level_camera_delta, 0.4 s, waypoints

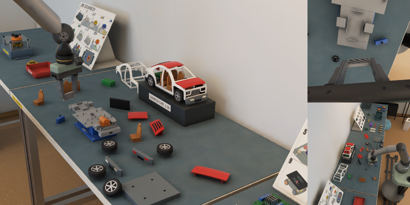R -319 582 1448, 0 100 0, -66 0 -75, 51. Base. Camera 671, 0 39 92, 100 0 0

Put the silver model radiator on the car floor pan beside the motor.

R555461429500510500490 B500500500
